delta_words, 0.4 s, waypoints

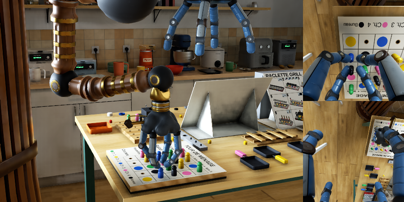R 149 74 965, 0 100 0, 32 0 95, 195, tips 0 -110 179, 109 0 179, 0 109 179, -109 0 179. L 30 473 1139, 0 100 0, -91 0 42, 26, tips 0 23 176, 23 0 176, 0 -23 176, -23 0 176. Camera 551, 0 23 97, 100 0 0

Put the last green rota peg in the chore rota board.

R left 1 away 1 tipaway 0 L left 19 up 23 away 87 tipaway 0 open 12t500505503i505500503m500494503r495500503
